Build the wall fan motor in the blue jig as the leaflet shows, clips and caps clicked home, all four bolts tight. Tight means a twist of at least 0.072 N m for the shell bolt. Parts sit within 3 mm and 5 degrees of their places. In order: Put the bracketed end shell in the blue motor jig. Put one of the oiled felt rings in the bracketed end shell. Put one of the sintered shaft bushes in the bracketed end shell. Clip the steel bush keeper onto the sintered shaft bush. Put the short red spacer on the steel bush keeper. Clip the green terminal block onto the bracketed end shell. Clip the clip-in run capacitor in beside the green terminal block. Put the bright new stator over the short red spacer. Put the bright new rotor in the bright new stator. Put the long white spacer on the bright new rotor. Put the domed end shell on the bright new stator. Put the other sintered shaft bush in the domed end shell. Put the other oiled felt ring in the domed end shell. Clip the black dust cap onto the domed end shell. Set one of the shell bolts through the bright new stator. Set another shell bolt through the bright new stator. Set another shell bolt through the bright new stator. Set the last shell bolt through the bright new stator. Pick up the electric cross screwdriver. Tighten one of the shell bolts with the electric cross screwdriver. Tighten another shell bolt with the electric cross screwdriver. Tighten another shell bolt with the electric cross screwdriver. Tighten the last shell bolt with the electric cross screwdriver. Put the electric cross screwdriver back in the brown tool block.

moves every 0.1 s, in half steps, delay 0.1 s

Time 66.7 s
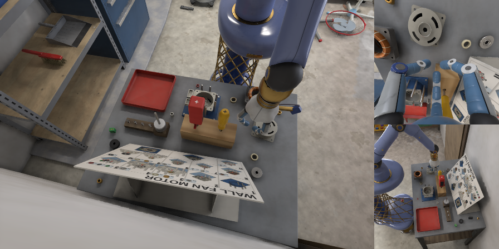C564 R547647322498600502441500419022t500478645i515509644m485509644e556523373

R512516431499462497500
R512526431499466497500
R510544437498474499500
R511556447498480499500
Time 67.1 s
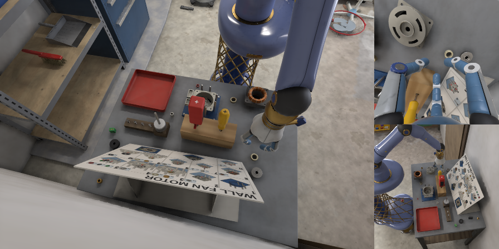C564 R549651307500600502465501406036t500474647i522513647m477513647e554532365

R507550468
R503536488497496501500
R501518498
R500508500
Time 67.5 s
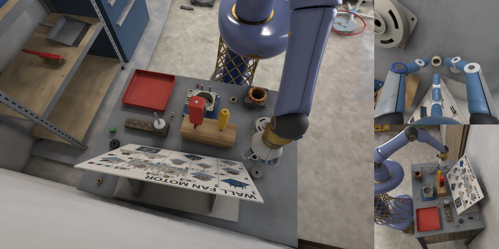C564 R551662300500600501474501403036t500474647i522513647m477513647e554543359

hold
hold
hold
R500514500498500499500
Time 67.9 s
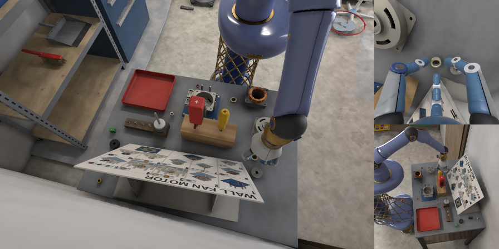C564 R551662300500600501474501403036t500474647i522513647m477513647e554543359

R497526501
R497528501
R500518500
R500510500
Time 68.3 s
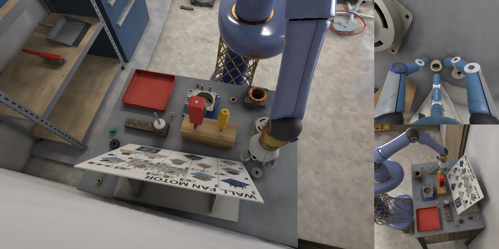C564 R551667300500600500474500403036t500474647i522513647m477513647e553546357

R500506500
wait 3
R500502500
R500500500t500503500i498498500m503499500
Rt500505500i496497500m504498500
Rt500505500m505497500
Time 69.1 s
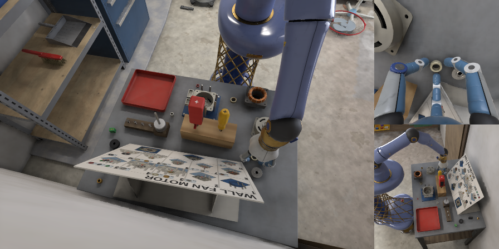C564 R551667300500600500474500403036t500474647i522513647m477513647e553546357

Rt500505500i495498500m504497500
Rt500505500i495498500m505497500
Rt500505500i495498500m505497500
Rt500505500i495497500m505497500
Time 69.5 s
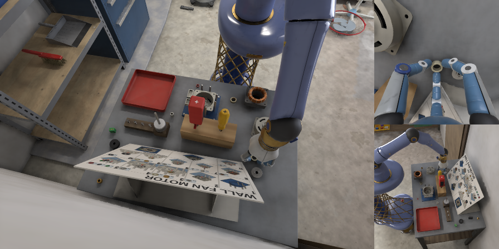C564 R550667300500600500474500403023t500481647i517510647m482510647e553546357

R502498501t500502499i497498498m504498498
R502490501
R500482500
R500478500
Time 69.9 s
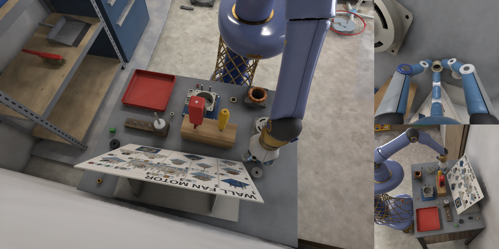C564 R551665300500600500474500403021t500482647i516509647m483509647e553544358

R500482500
R500490500
R499496502
hold
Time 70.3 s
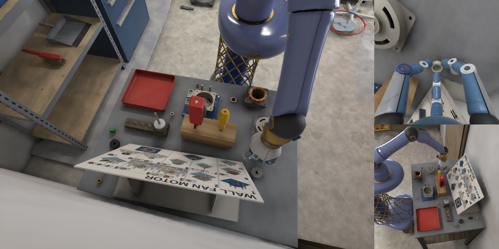C564 R551663300500600500474500403021t500482647i516509647m483509647e553543359

hold
hold
R500480507500496500500
R498462521500488500500
R492454548500480500500
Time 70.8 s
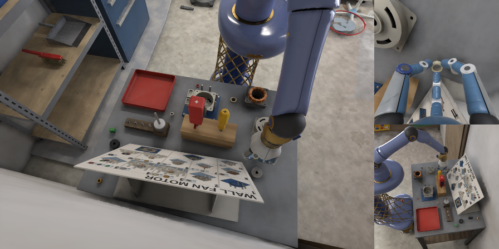C564 R551661301500600500475500403021t500482647i516509646m483509647e553542359

R488458573500472500500
R488466583500466500500
R490476584502464501500
R488482580503464499500
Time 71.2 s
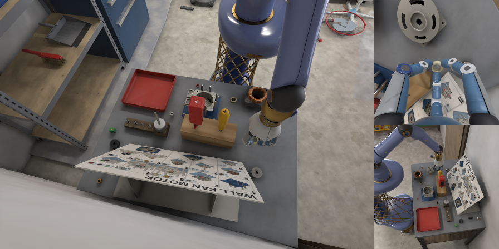C564 R549652314500600499494499400021t500482647i516509646m483509647e550528368

R481484576503462499500
R475484570502462501500
R471484565502464501500
R462484561502464501500
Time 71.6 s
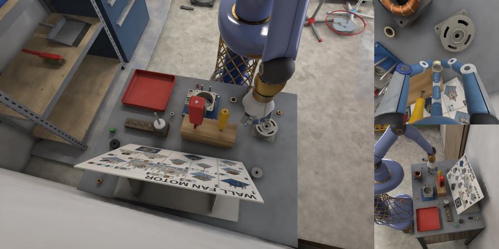C564 R545649330500600499521499402021t500482647i516509646m483509647e546519377

R455484557503464499500
R447484551503464499500
R440484544502464501500
R431486539502464501500
